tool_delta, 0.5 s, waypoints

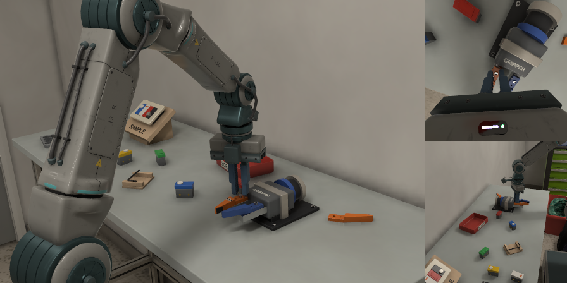R 29 472 1043, 0 100 1, 94 0 -35, 12. Camera 550, -2 33 95, 100 7 0

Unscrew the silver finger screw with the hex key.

R499500507500500500488
